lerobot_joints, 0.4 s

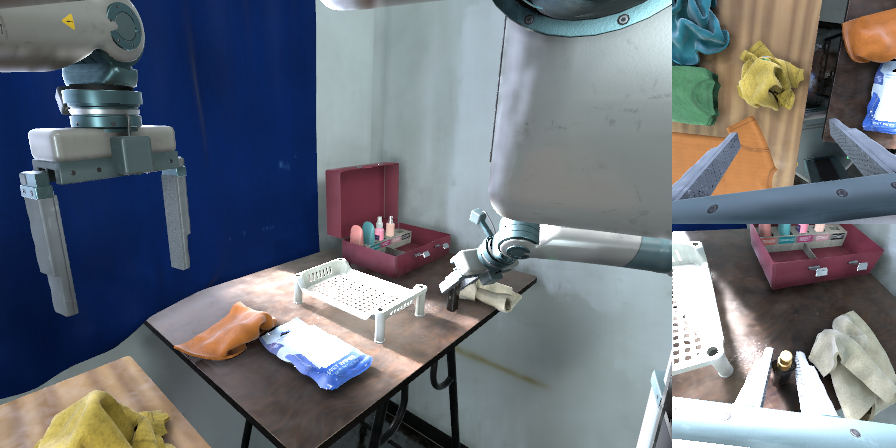R joints -48 17 8 137 -20 -61 59, 265 -458 58, 54 -47 -70, -66 -75 0, 31. L joints 76 46 -79 126 -97 96 -101, 483 200 278, 0 0 -100, 0 -100 0, 128. Torso joints 840. Base. Camera 70 455 461, 47 -84 -27, -87 -49 1
{"right_j1.pos": -47.7, "right_j2.pos": 17.0, "right_j3.pos": 7.9, "right_j4.pos": 136.7, "right_j5.pos": -20.4, "right_j6.pos": -60.6, "right_j7.pos": 58.7, "right_grip.pos": 25, "left_j1.pos": 76.5, "left_j2.pos": 45.5, "left_j3.pos": -79.5, "left_j4.pos": 125.8, "left_j5.pos": -97.2, "left_j6.pos": 96.2, "left_j7.pos": -100.9, "left_grip.pos": 100, "t1.pos": 839.6, "forward.pos": 0.0, "left.pos": 0.0, "turn_left.pos": 0.0}

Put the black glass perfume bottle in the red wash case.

{"right_j1.pos": -45.7, "right_j2.pos": 19.3, "right_j3.pos": 12.2, "right_j4.pos": 140.4, "right_j5.pos": -13.8, "right_j6.pos": -65.7, "right_j7.pos": 54.9, "right_grip.pos": 22, "left_j1.pos": 76.4, "left_j2.pos": 45.5, "left_j3.pos": -79.5, "left_j4.pos": 125.8, "left_j5.pos": -97.2, "left_j6.pos": 96.1, "left_j7.pos": -101.0, "left_grip.pos": 100, "t1.pos": 840.0, "forward.pos": 0.0, "left.pos": 0.0, "turn_left.pos": 0.0}
